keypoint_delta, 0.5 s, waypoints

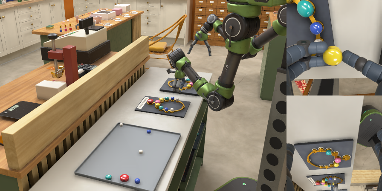R 391 616 2105, -8 97 -25, 95 0 -32, 126, tips 0 -75 146, 12 74 147, -12 74 147. L 210 727 1688, -4 100 -6, 51 7 86, 19, tips 0 19 129, 12 -18 130, -12 -18 130. Base. Camera 1608, 0 41 91, 100 0 0

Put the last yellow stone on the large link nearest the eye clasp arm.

R500500500500500500500500500 L566501638497498484492500532t500496498i500503499m500504498 B500500500
